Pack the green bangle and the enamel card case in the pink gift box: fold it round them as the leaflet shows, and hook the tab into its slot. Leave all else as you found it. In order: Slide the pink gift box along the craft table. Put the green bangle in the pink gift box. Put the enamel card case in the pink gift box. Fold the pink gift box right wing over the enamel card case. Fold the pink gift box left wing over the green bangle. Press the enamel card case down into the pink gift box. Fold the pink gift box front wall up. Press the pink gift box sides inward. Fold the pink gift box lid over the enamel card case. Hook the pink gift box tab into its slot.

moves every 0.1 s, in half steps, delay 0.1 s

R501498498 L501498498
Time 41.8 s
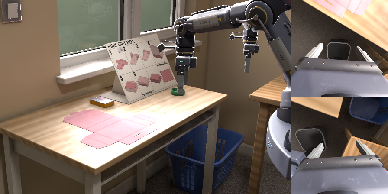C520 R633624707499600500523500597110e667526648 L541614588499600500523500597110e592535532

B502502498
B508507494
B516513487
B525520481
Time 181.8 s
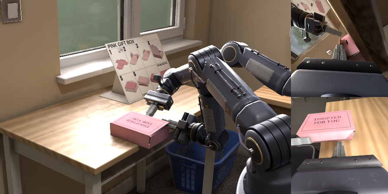C520 R508651603449554433420500560000e590582597 L524647586421500561460575447001e551575528

R508456480488500508500 L499510497491500505500
R503456476490500509500 L499510497493500506500
R502460473491500507500 L499508497494500504500
R498474469491500507500 L499508497494500504500e517502507
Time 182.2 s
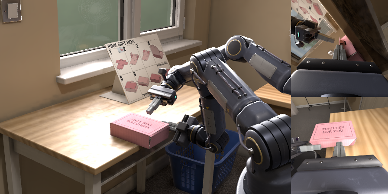C520 R510643600446545429420499560000e595577599 L524649586420500560457570443001e553576529

R491490464491500507500 L499508497494500504500
R489500463493498506500 Le517500507
R488502465493500506500
R489502474
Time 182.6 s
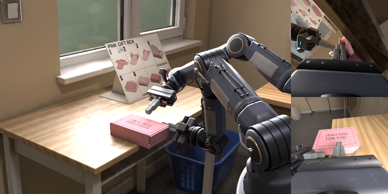C520 R508641593445539426420499560000e596575599 L523650586420501560456567441001e556577531

R492508482
R492508488
R494510489
R497504492
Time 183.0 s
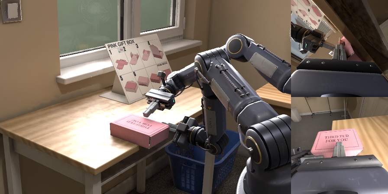C520 R506643590444537426420499560000e595576599 L523651586420500560456567441001e556576531

hold
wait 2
R501502498
R501506498
R501508498
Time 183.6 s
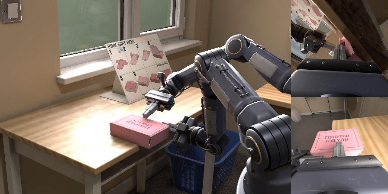C520 R506643589444537426420499560000e594576599 L523651586420500560456567441001e556576531

R501506498 L501500498500502500514
L501500498500502500507
hold
hold
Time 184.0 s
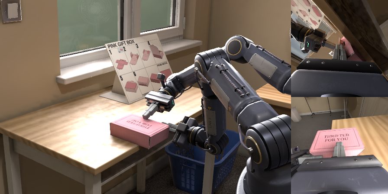C520 R506644589444537426420499560000e594577599 L523651586421500561455567441001e556576531

hold
L501494498
hold
L502494501
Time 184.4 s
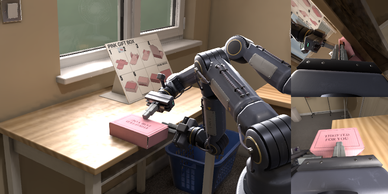C520 R506644589444536426420499560000e594577599 L523651586421501561455567441006e556577531

L502494501
hold
hold
R501504498 L503500499497500503500
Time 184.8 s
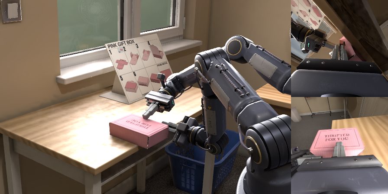C520 R506644589444536426420499560000e594577599 L524650587421501561455567441006e556576531

L503504499491500507500
L503506499487500510500
L503508499485500511500e527504509
L501508498485500511500
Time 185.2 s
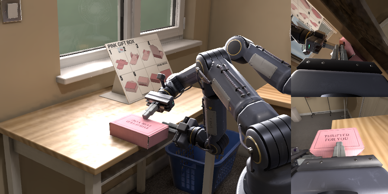C520 R506644589444536426420499560000e594578599 L524651587421501561453562437006e558577531

L501508498485500511500e532504511
L501508498488500508500e532506511
L503508499491500507500
L501508498493498506500e525508508
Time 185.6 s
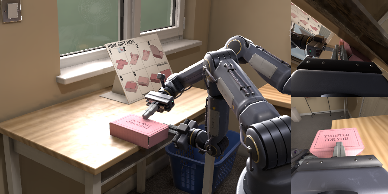C520 R506644589444536426420499560000e594578599 L524653587421501561448551432006e564577533

L500506500496498505500e527506507
L502506501e526506506
L501504498e519504506
L501502498
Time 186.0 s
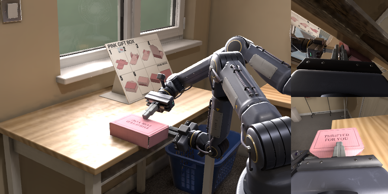C520 R506644589444536426420499560000e594578599 L524655587420500560447547430006e570579535

hold
hold
hold
L506498511491500507500e527500502
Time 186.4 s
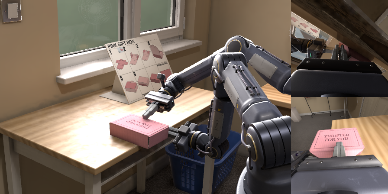C520 R506644589444536426420499560000e594578599 L524655588420500560447547430006e571579536

L512496524481500514500e553502507
L508490527475500518500e562500506
L496486520473500519500e559500503
L487488512472500521500e582510501
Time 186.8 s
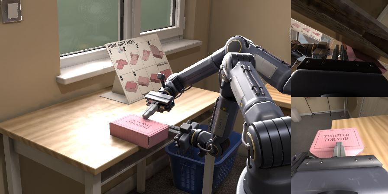C520 R506644589444536426420499560000e594578599 L526655592420501560444535425006e579579536

L483488504475500520500e602524498
L486490497484500513500e581524498
L490494492e544516498
R500504496 L494498489e522510500
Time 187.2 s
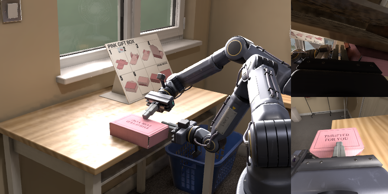C520 R506644589444536426420499560000e594578599 L523653593420501560440514421006e596583536

L494500489e515510500
L494498489e515510500
R502506496 L494500489
Le509508499
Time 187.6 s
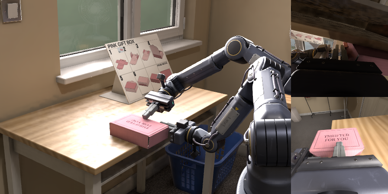C520 R506644589444536426420499560000e594578599 L521653592420501560440514421006e601585536

hold
hold
hold
L499498497
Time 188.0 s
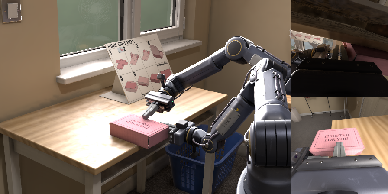C520 R506644589444536426420499560000e594578599 L521653591420501560441514421006e602585536

L498498495
L495498491
L494498489
L494498489
L495498491
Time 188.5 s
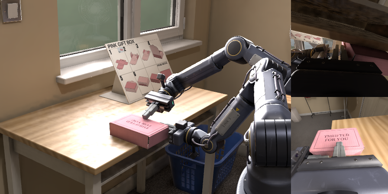C520 R506644589444536426420499560000e594578599 L520653590420501560441514421006e602585536

hold
hold
hold
hold
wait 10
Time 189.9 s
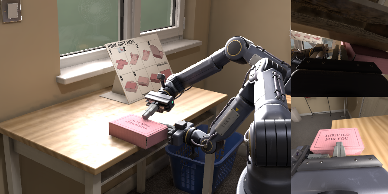C520 R506644589444536426420499560000e594578599 L520653589420501560441514421006e601585536

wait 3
L496498500
R503508499 L491498505
L488498508
L489500506
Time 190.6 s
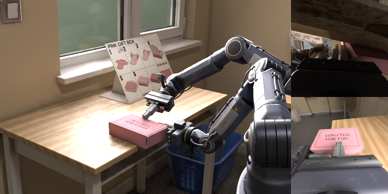C520 R506644589443536426420499560000e594578599 L519652590420501560441514421006e601585536

R502508496 L490500503
L494500498
L496498494
L494498493
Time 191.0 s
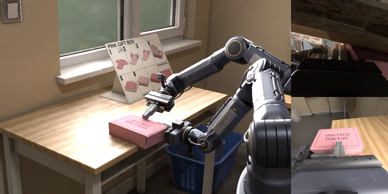C520 R506644589443536426420499560000e594578599 L517653591420501560441514421006e600586537

L495498491
L494498493
hold
hold
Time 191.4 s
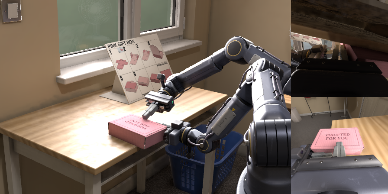C520 R506644589443536426420499560000e594578599 L516653590420501560440514421006e599586537

hold
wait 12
L501500498
R502510496 L501502498
L501504498
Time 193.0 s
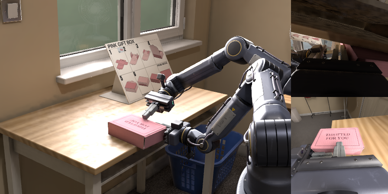C520 R506644589443536426420499560000e594578599 L516653590420501560441514421006e599586537

L501506498
L500504496
hold
L497500492
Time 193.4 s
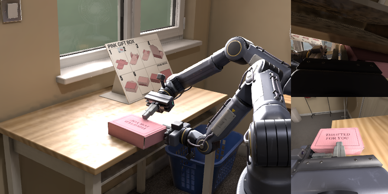C520 R506644589443536426420499560000e594579599 L517654590420501560441514421006e599587537

L495498491
L495498491
hold
R503510497 L498498495
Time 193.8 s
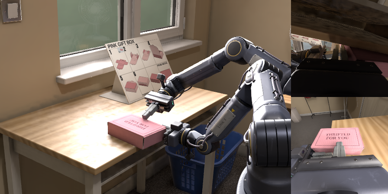C520 R506644589443535426420499560000e594579599 L516654589420501560440514421005e599587537

hold
hold
hold
hold
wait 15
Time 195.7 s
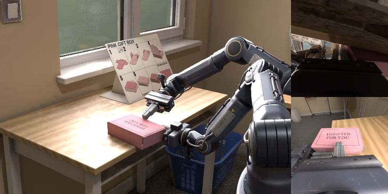C520 R506644589443535426420499560000e594579599 L516654589420501560441514421006e599587537

hold
L504500500
L507500503
R502508496 L510500506
R502506496 L512498507
R502504494 L512498507
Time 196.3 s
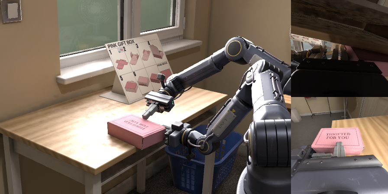C520 R506644589443536426420499560000e594579599 L517654590420501560441514421006e599587537

R504502495 L510498506
hold
hold
hold
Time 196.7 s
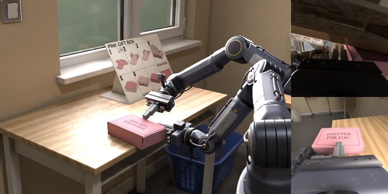C520 R506644589444536426420499560000e594578599 L519654591420501560441514421006e600587537

hold
R500500496
R500498496e492498493
R500496496
R501492498
R501490498
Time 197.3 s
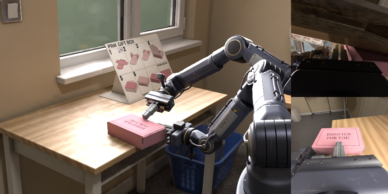C520 R506644589444537426420499560000e593577598 L519654591420501560441514421006e600587537

R501490498
hold
hold
hold
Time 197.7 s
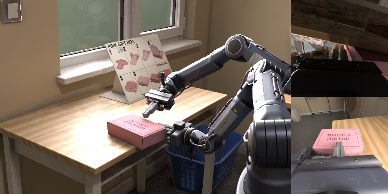C520 R506643589444537426420499560000e594576598 L519654591420501560441514421006e600587537

R516476513500500500511 L529498475
R531456525500500500526 L559498455
R540454529503500499500 L578496446
R537466521503498497540 L573498443500500500511
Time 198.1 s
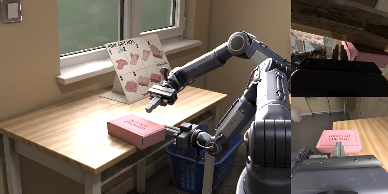C520 R510637593444537426420499560003e596573599 L526654586420501560440514421006e605585535

R538466522506500496537 L548496435
R546460525507500494540 L517494427502500501538
R553456528507500494534 L477496419
R555458529507500494540 L451500418500500500538
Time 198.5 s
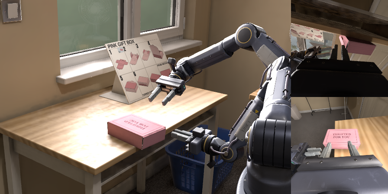C520 R518630598445542427420500560061e602566599 L534653573420501560440514421019e614583532

R555458529509500495527 L441500428
R552458526509498495527 L442500446
R543464522507498494500 L452498470
R534470516504500495500 L460498486e465508512
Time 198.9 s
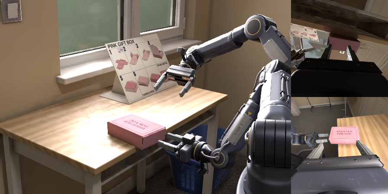C520 R529622604447547430420499560110e610558598 L523653560420501560440514421049e609586534

R520482508 L478498495
hold
hold
hold
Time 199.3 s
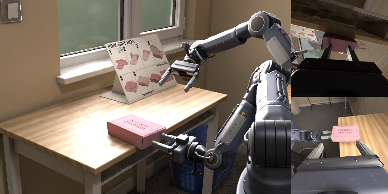C520 R533619606447549430420500560110e613555597 L519653559420501560440514421049e605587536

L495498502
L489498506
L485498509
L488498508
L485498509
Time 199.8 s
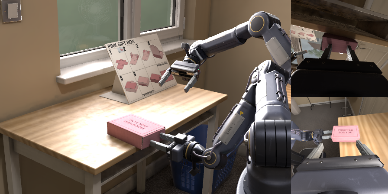C520 R533619606448549430420500560110e613555597 L517653561420501560440514421049e603587536

L482496512
L477498514
L474498517
L470498520
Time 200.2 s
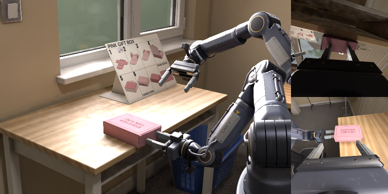C520 R533619606448549430420500560110e613555597 L513653563420501560440514421049e601587537

L468498521
L467498523
L467498523
L469498522
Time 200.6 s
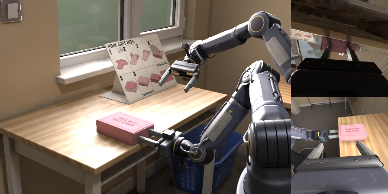C520 R533619606448549430420500560110e613555597 L506653568420501560440514421049e596588538

L473498519
L478498517
L481498514
L483500510
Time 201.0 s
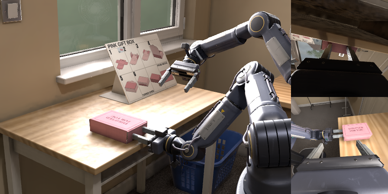C520 R533619606448549430420500560110e613555597 L501653573420501560440514421049e592589538

L486500507
hold
L498498499
hold
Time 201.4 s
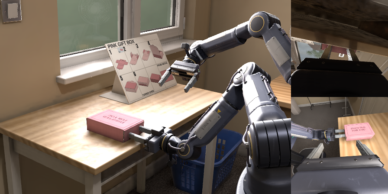C520 R533619606448549430420500560110e613555597 L498653575420501560440514421049e590590539

hold
L518496483500500500506
L535494471500500500516
L541484463505500498500e522478494
L533476462509500495531
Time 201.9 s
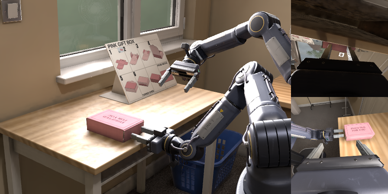C520 R533619606448549430420500560110e613555597 L501652572420501560440514421052e593589538

L535468452512500492500
L540464445513500490519
L543458442515500489500
L540458443515500489513
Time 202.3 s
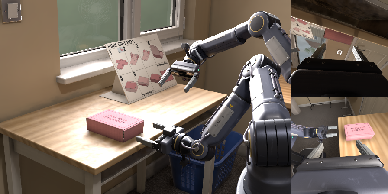C520 R533619606448549430420500560110e613555597 L509647563420501561441523422097e597581536

L536462448513500490500
L531470456509500493500
L518482473
hold
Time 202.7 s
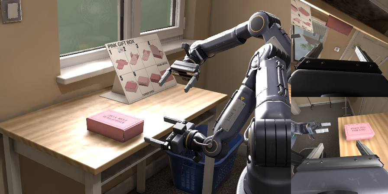C520 R533619606448549430420500560110e613555597 L517639553421501561443533425110e601573532

L501498498502498501500
hold
L501500498
hold
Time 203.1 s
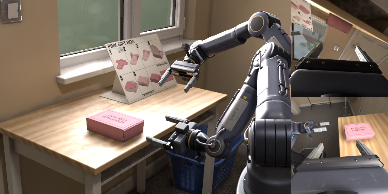C520 R533619606448549430420500560110e613555597 L517638552420501560444534425110e602572532

hold
hold
L499500497
hold
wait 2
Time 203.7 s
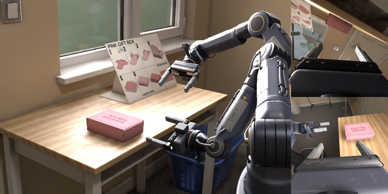C520 R533619606448549430420500560110e613555597 L517639552420501560444534425110e602573532

hold
hold
hold
hold
